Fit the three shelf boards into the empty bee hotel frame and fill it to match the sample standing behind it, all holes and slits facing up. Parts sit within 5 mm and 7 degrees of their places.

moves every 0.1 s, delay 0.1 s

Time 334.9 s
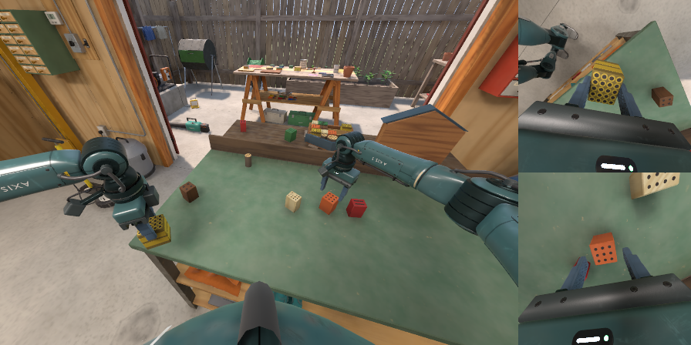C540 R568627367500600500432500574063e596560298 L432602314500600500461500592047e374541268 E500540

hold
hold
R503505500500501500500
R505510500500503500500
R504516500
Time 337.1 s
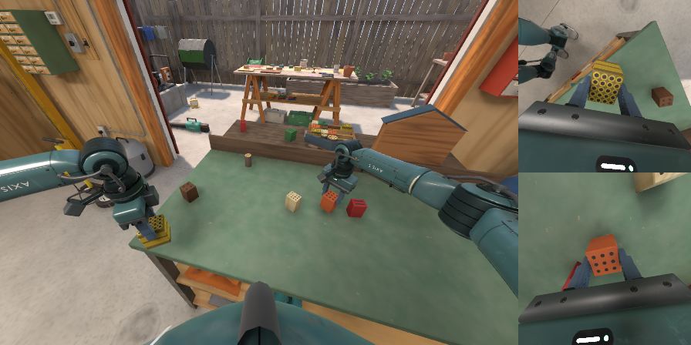C540 R569629367500600500435500576047e596560298 L432602314500600500461500592047e374541267 E500540

R500458500
R500459495
R500461488
R500469475
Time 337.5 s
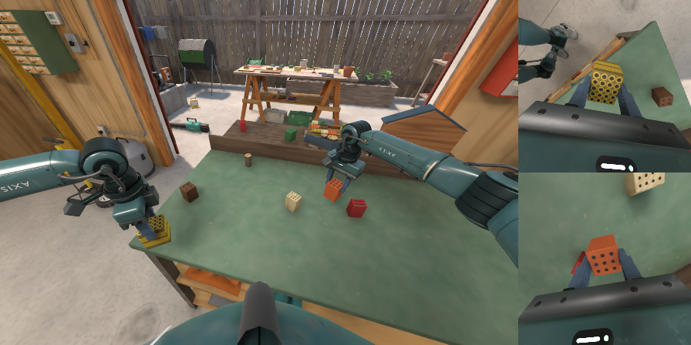C540 R569613366500600500434500576047e601553297 L432602314500600500461500592047e374541267 E500540

R500480462
R501489452
R501494449
R500496448
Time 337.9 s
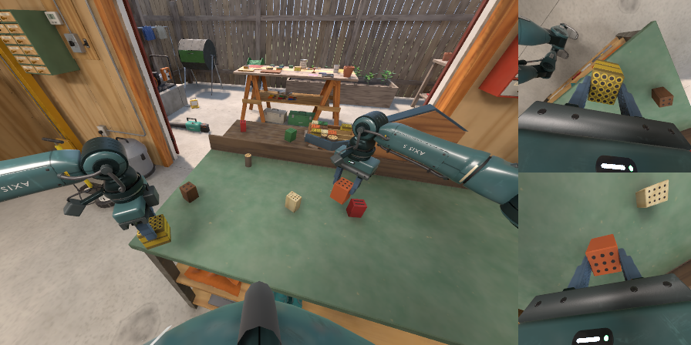C540 R569605350500600501434500576047e614551286 L432602314500600500461500592047e374541268 E500540

R500496449
R500495449
R500495448
R500496454
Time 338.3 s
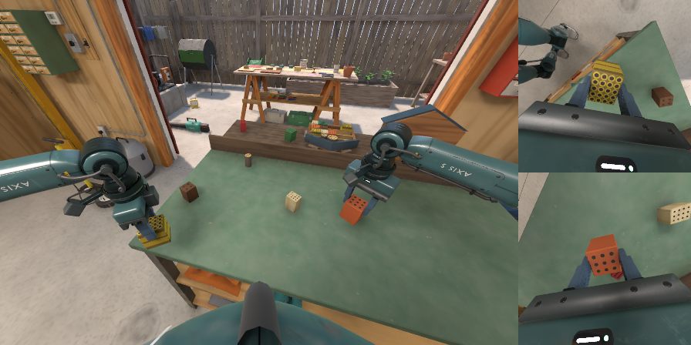C540 R569603328500600500435500576047e624550274 L432602314500600500461500592047e374541267 E500540

R500497463
R499498477
R499499490
R500500498
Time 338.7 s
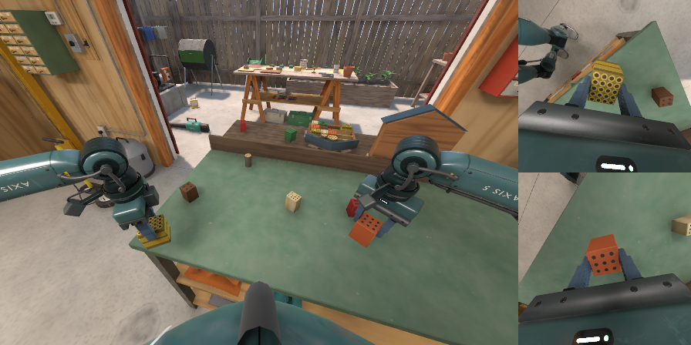C540 R569601315500600500435500576047e627549267 L432602314500600500461500592047e374541268 E500540

R500500500
hold
B500501502
B500504510
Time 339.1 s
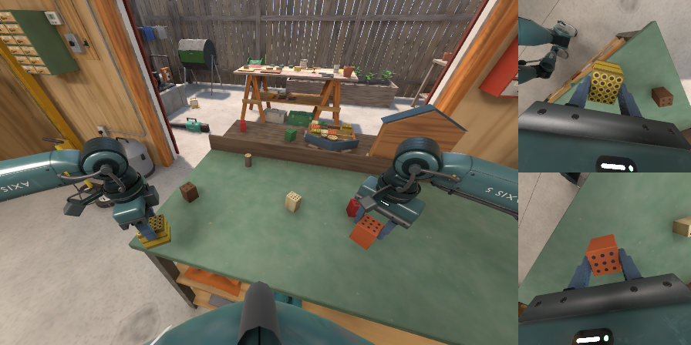C540 R569602315500600500435500576047e627549267 L432602314500600500461500592047e374541268 E500540

B499509522
B498514535
B498519546
B498523556
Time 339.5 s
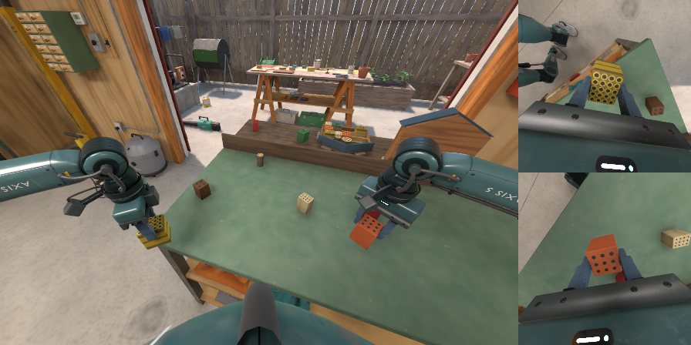C540 R569602315500600500435500576047e627549267 L432602314500600500461500592047e374541268 E500540

B497526563
B496528570
B496530575
B496532580
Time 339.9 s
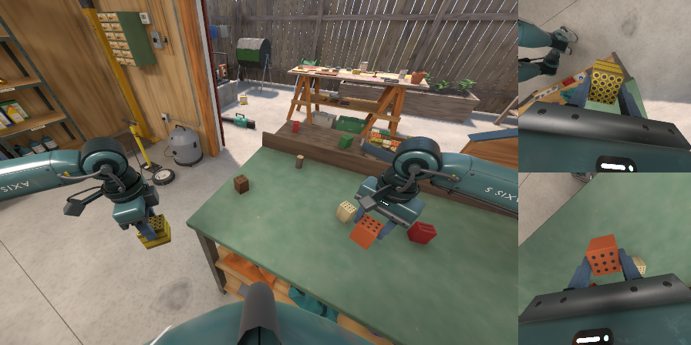C540 R569602315500600499435500576047e627549267 L432602314500600500461500592047e374541267 E500540

B496533581
B495533582
B495532579
B496530574
